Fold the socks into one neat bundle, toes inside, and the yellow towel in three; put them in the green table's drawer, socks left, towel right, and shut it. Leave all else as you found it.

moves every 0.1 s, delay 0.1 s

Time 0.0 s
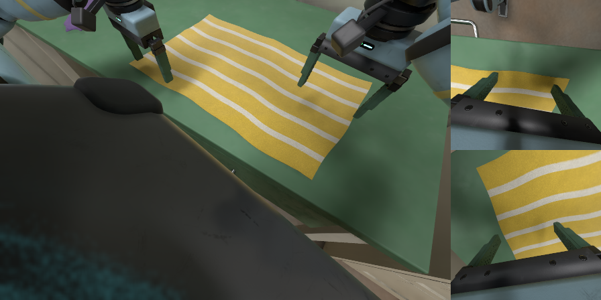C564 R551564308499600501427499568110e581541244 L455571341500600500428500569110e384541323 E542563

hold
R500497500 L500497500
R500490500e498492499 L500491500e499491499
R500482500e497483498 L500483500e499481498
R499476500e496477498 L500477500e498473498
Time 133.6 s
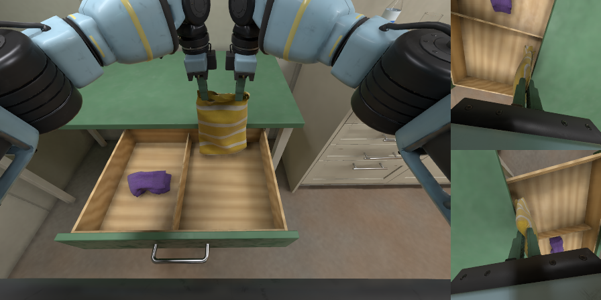C552 R510576356493600499499499400008e558528295 L486575356507600499501501600005e435529297 E500551

R501528469498500500500 L500528469498500499500
R500529469498500500500 L500530468497500499500
R500529470497500500500 L500529469497500500500
R500529470 L501529469
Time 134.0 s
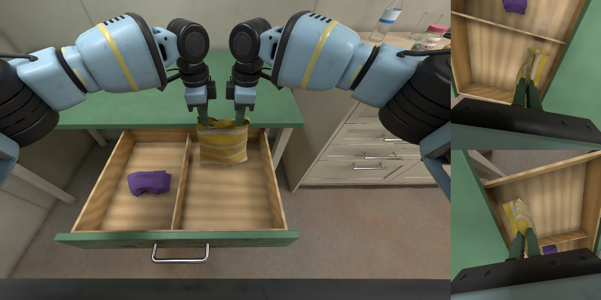C552 R510589342493600496499496400008e572535295 L486588342507600496501504600005e422536297 E500551

R501529470498500500500e517513498 L501530469498500500500
R501529469497499500500e515511497 L500530469497500500500e485513496
R500529470 L500529469497500499500e487512496
R499529470498500501500 L500529469497501500500
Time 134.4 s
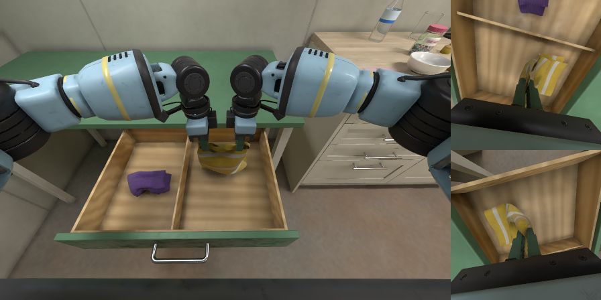C552 R510602329493600493500493400007e579541294 L485601329507600493501507600005e415543296 E500551

R500529470498500500500 L500529469498501500500
R501529470498500500500 L501529469498500500500
R501529470498500500500 L500530469497500500500
R500529470498500500500 L500529470
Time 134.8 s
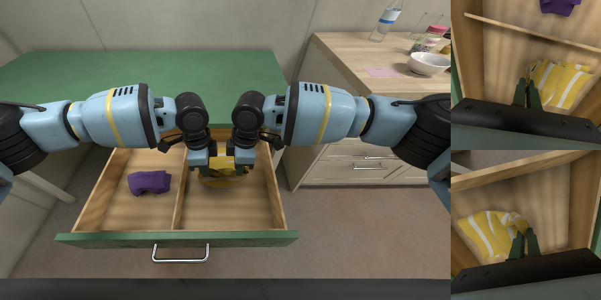C552 R510615316493599491499491400007e584548293 L485615315507599490502510600005e410550294 E500551

R500529471497500500500e504514497 L500529470498500500500e495513496
R500529471e503513497 L500529470497500500500e497513497
R500528472498499500497e502515497 L500528471497500499497
R501527475496499500500e501517497 L500526474496500499500
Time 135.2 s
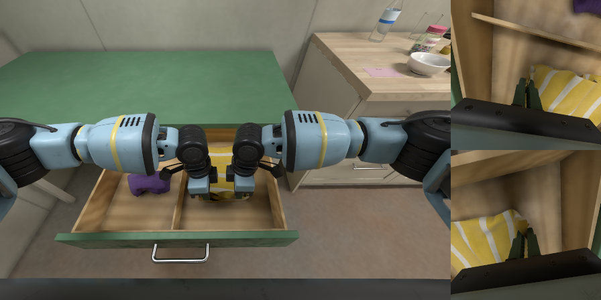C552 R509628303493599487500487401007e586554291 L485628302507599487502513599005e408556292 E500551

R500523481495500500513e499515497 L500523480495501500515
R500517487494500500500 L500517487494501500500
R500511491493499500519 L500511491494500500517
R500505491493499500500 L500506491494500500500
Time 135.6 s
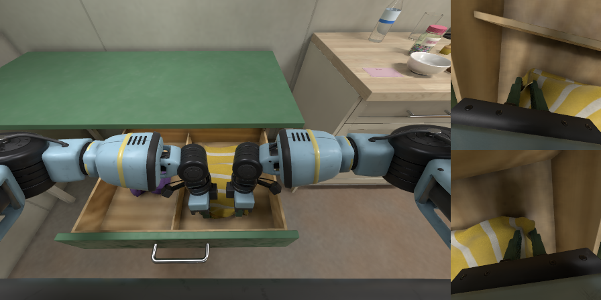C552 R509637295493598479500479402026e586561290 L485637295507598479502521598026e408563291 E500551

R500501491494500500500 L500501491494501500500
R500500489494500500500 L500499489493501500500
R500500486493500500500 L501500486493500500500
R500500487494499500500 L501500487494500500500
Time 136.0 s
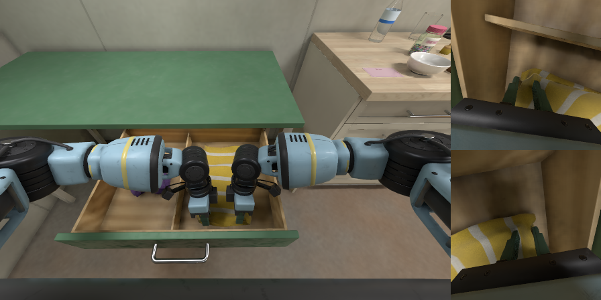C552 R509638290493595470501470405028e585563289 L485638290507595470503530595028e409565290 E500551

R501500490495499500500 L500500490495501500500
R500500495
R500500498
hold
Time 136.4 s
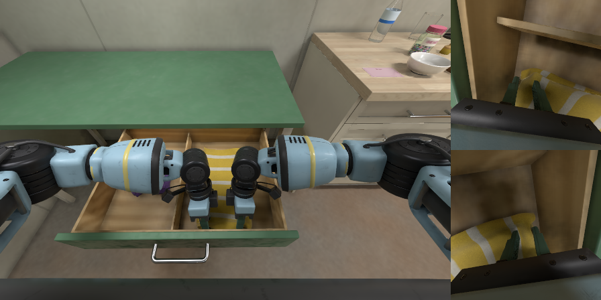C552 R509638287493593464502464407028e585565289 L485638287506593464504535593028e409567290 E500551

L500501499
R500499501 L500500499
R500492502 L500492501
R500482504 L500482504
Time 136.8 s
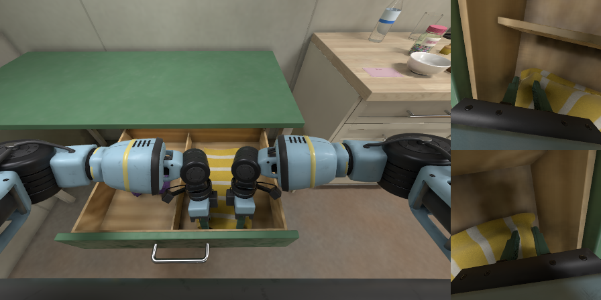C552 R509637287493593464502464407028e585565289 L485637286506593464504536593028e409566290 E500551

R500468506e504481504 L500468507
R500457508e504474505 L500457508
R500451509e504474504 L500451509
R500451509500500500494e503474503 L499450510500499500500
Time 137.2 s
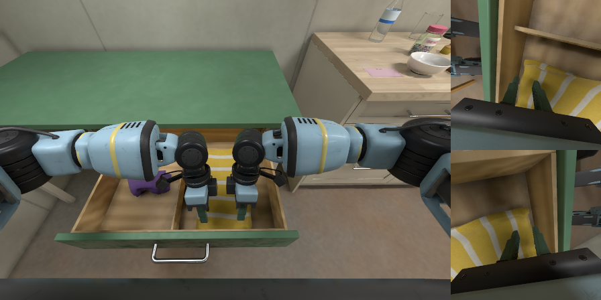C552 R509622290493593464502464407028e587557290 L485622289507593465504535593028e407560291 E500551

R501458504501500500500e504476502 L494452511501496501500
R503468497503500499489 L488456512502493502500e489470499
R506481487506501499500 L479460513505487504500e479471493
R508494479508501498494 L471463514507482505500e474473488
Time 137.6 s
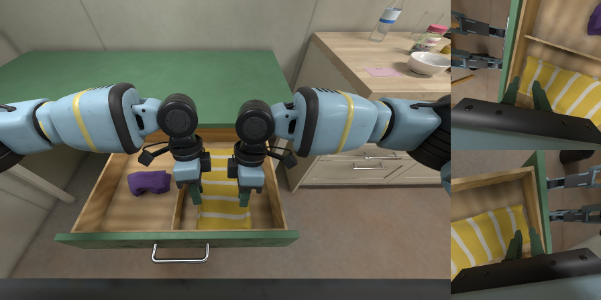C552 R510605290494595468501468405016e589547291 L481601294507594468495532595028e404547292 E500551

R509501474509500498500 L466465514508480506500
R510502473510500498497 L465465515508479506500
R510501474510500498500 L466466515508479506500
R510501475509500499495 L466466515508479506500
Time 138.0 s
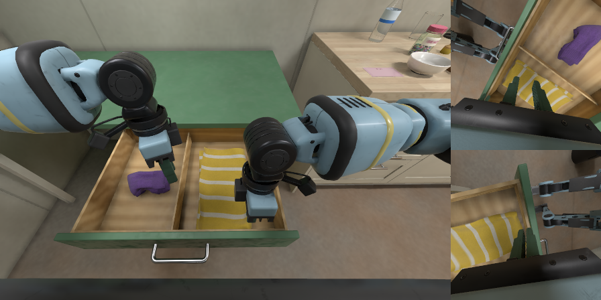C552 R515605279497598483500483402004e593543290 L467585301507598483463519591028e391536285 E500551

R510501474509500499500 L466466515508479506500
R509501475510501498500 L467467515508480506500
R507501480508501498500 L474474511506485505500e490483487
R505501486505500499500 L482482508504489504500
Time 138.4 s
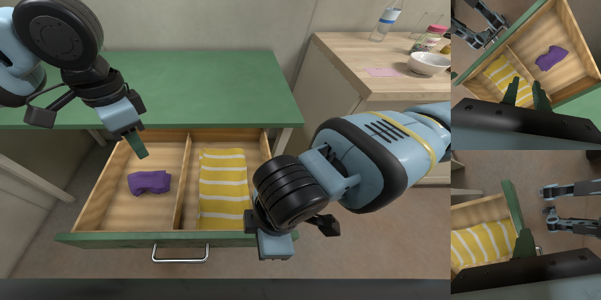C552 R518605268499600497499497400000e594541290 L452570307503600497436504577028e382528277 E500551

R503500493 L491492505502494502500
L497497502
hold
hold
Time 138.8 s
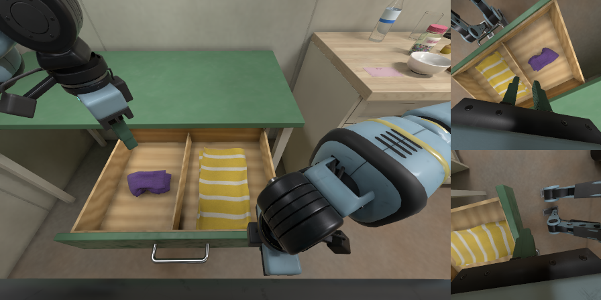C552 R519605265499600500499500400000e592540290 L449567309500600500430500572028e380524275 E500551

R500506500
R500513500e497506500
R500522500e496512500
R500530500e496517500
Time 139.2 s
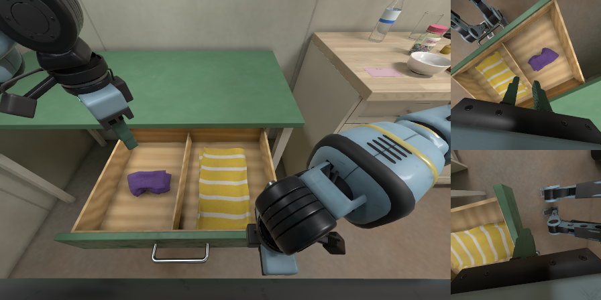C552 R519610265499600500499500400000e592542290 L449567309500600500431500572028e380524275 E500551

R500533502501500499500e495522500
R500530507503500499500e497519500
R500522519507500500500e499510499
R500513531511500500500e502501500
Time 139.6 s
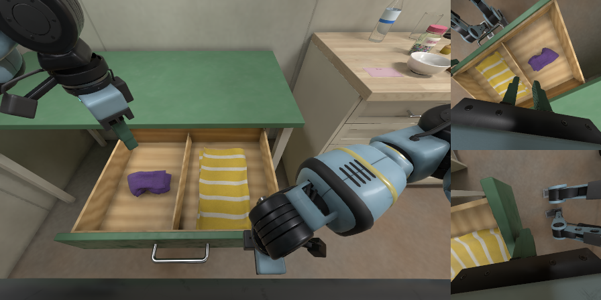C552 R519623267501600503499503400000e590550290 L449567309500600500431500572028e380524275 E500551

R500507542514500500500e502496500
R500503546515500500500e502495500
R500501548516500500500e501495500
R500501547516500500500e500495501
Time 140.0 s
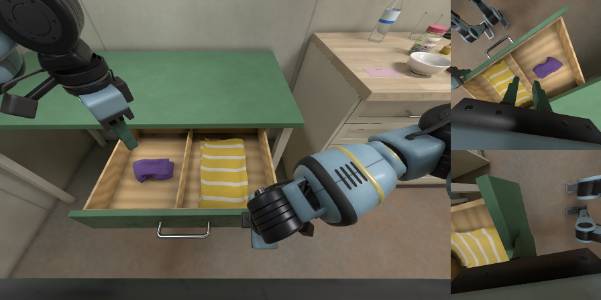C552 R519626285501597524499524403000e591550290 L449567309500600500431500572028e380524275 E500551

R500501547516500500500e499497501
R500501546516500500500e499501500
R500501547516500501500e498501500
R499501547516500501500e496501501
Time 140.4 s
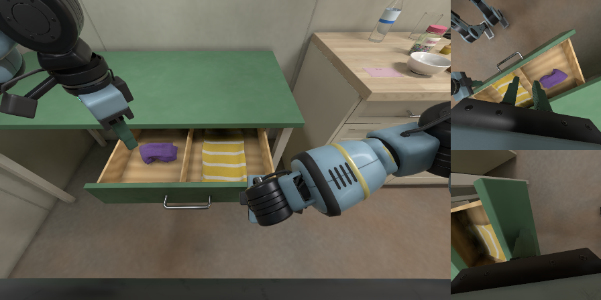C552 R520626306501588547499547412000e590549290 L449567309500600500431500572028e380525275 E500551

R499501546516500500500e494502502
R499501545515500500500
R499501545512500500500
R500500545510500500500
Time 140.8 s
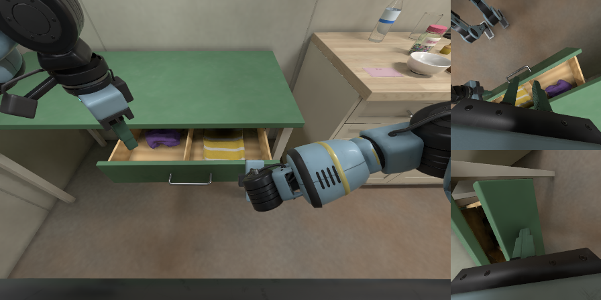C552 R520626326501575566499566425000e589550291 L449567309500600500431500572028e380524275 E500551

R500500544508500500500e493502502
R500500543507500500500e492502502
R500500538506500500500e492502502
R500500533505500500500e492502502
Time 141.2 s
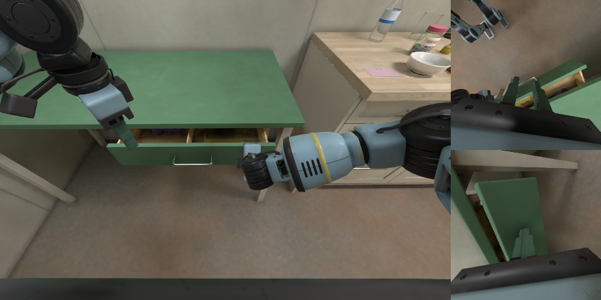C552 R520627345501567574499574433000e586551292 L449567309500600500431500572028e380524275 E500551

R500500526
R500500521
R500500517
R500500515
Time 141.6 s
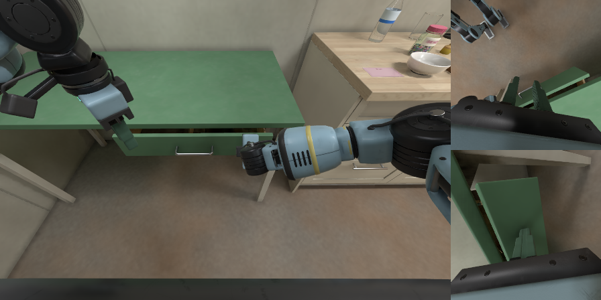C552 R520626356501565576500576435000e583552292 L449567309500600500431500572028e380524275 E500551

R500501512
R500501508
R500500504
hold
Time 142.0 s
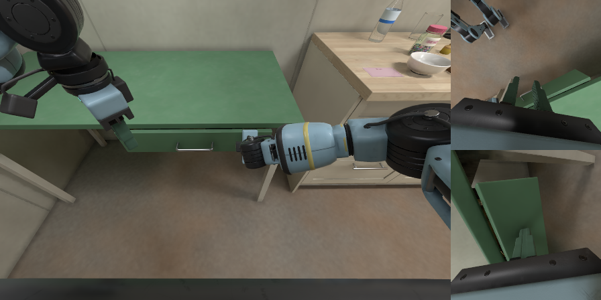C552 R520626361501565576499576435000e582553293 L449567309500600500431500572028e380524275 E500551

hold
R500500502
R500500504
R500501505
R500501505
R500501504
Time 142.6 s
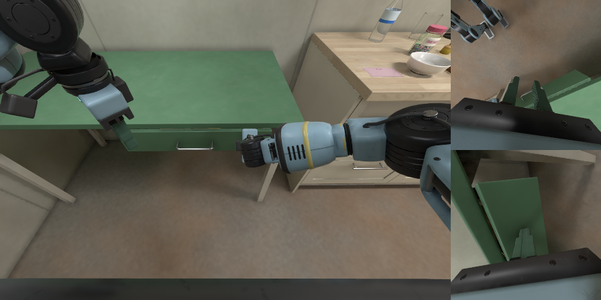C552 R520626362501564576499576436000e581553293 L449567309500600500431500572028e380524275 E500551

R500501504
R500501504
R500501503
R500501503
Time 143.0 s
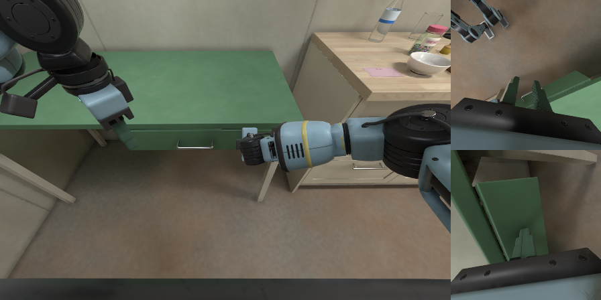C552 R520626363501564576500576436000e581553293 L449567309500600500431500572028e380524275 E500551

R500501503
R500501503
hold
R500501503
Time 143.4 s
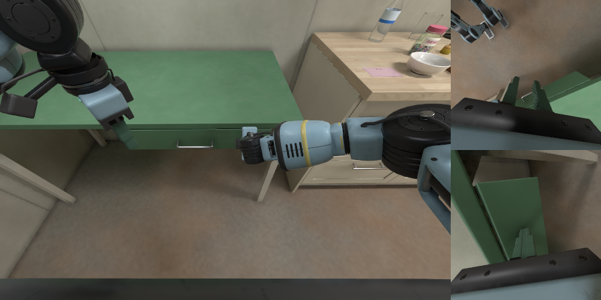C552 R520626364501564576499576436000e580553293 L449567309500600500431500572028e380524275 E500551

hold
R500501503
R500501503
R500501503
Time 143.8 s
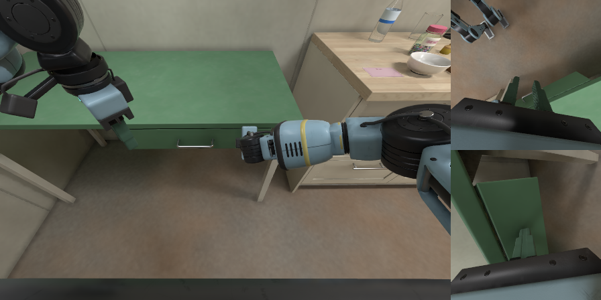C552 R520626365501564576499576436000e580553293 L449567309500600500431500572028e380524275 E500551

R501501503
R501501504e497497501
R501501505
R500501501
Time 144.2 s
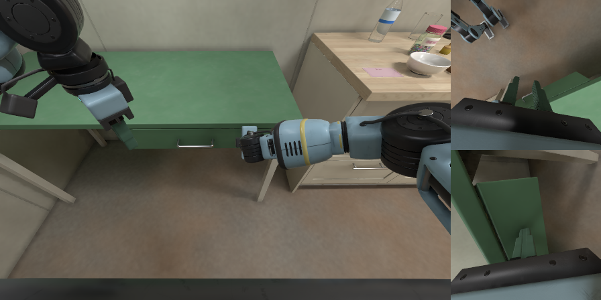C552 R520626365501565576499576435000e580553293 L449567309500600500431500572028e380524275 E500551

hold
hold
hold
hold
hold
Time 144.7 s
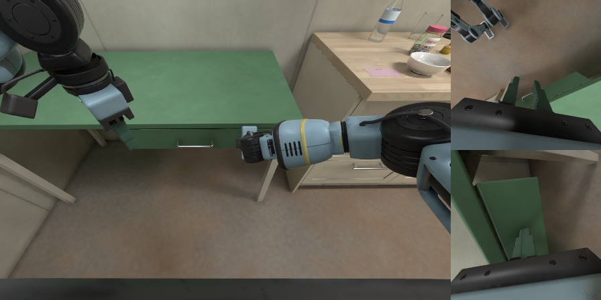C552 R520626365501564576499576436000e580552293 L449567309500600500431500572028e380524275 E500551

R501499494
R501496485500500500514
R500490475499500500512
R500485468496500500529
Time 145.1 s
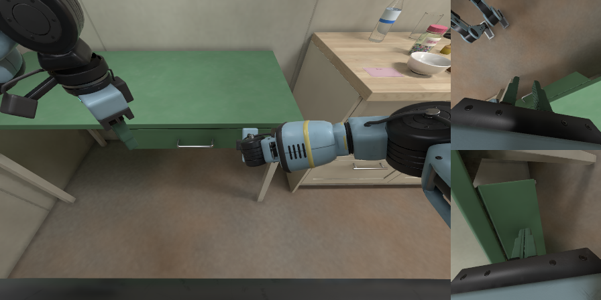C552 R520625360501565576499576435007e581552293 L449567309500600500431500572028e380524275 E500551

R500479468490500500500
R500473471484501500534
R500470472481501500500
R500469472481500500520
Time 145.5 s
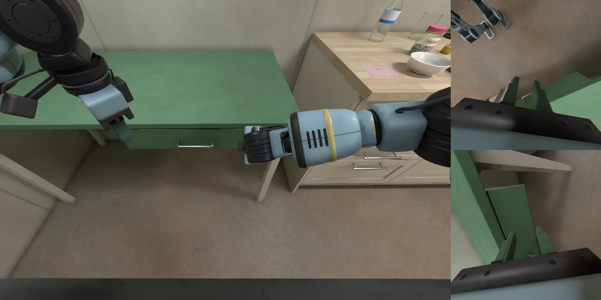C552 R520615347501577564499564423046e587544292 L449567309500600500431500572028e380524275 E500551

R500468473480500500500
R500470474481500500500
R499477479485500500500e501481498
R499485486489500500500
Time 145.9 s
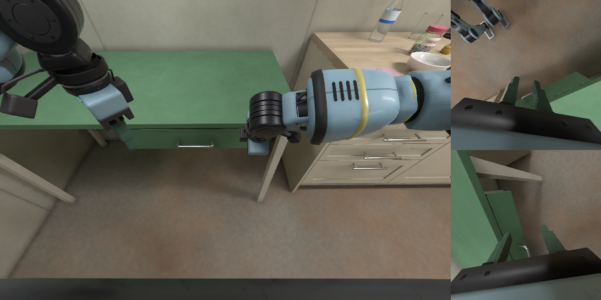C552 R520602335500591541498541409060e591533290 L449567309500600500431500572028e380524275 E500551

R500492493
R500496499498500500500
hold
hold
